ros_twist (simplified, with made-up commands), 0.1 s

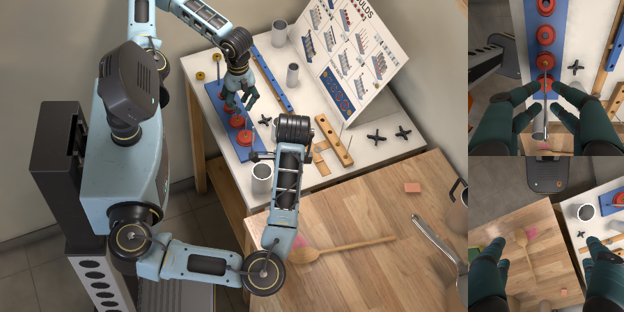R 411 -18 251, 0 0 -100, 0 100 0, 112, tips 19 -66 131, 19 66 131, -19 66 131, -19 -66 131. L 312 306 131, 6 -15 -99, 93 36 0, 14, tips 18 15 132, 19 -15 132, -19 -14 131, -19 14 131. Base. Camera 271 -752 1550, 1 53 -85, 100 -1 0

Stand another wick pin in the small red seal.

right_twist: {linear: {x: 0.000, y: 0.000, z: 0.000}, angular: {x: 0.00, y: 0.00, z: 0.00}}
right_gripper: {position: 0.112}
right_thumb: {thumb_x: 0.000, thumb_y: 0.000, thumb_z: 0.000}
right_index: {index_x: 0.000, index_y: 0.000, index_z: 0.000}
right_middle: {middle_x: 0.000, middle_y: 0.000, middle_z: 0.000}
right_ring: {ring_x: 0.000, ring_y: 0.000, ring_z: 0.000}
left_twist: {linear: {x: 0.017, y: 0.026, z: 0.191}, angular: {x: 0.00, y: 0.00, z: 0.00}}
left_gripper: {position: 0.014}
left_thumb: {thumb_x: 0.000, thumb_y: 0.000, thumb_z: 0.000}
left_index: {index_x: 0.000, index_y: 0.000, index_z: 0.000}
left_middle: {middle_x: 0.000, middle_y: -0.008, middle_z: 0.010}
left_ring: {ring_x: 0.000, ring_y: 0.000, ring_z: 0.000}
cmd_vel: {linear: {x: 0.000, y: 0.000}, angular: {z: 0.00}}
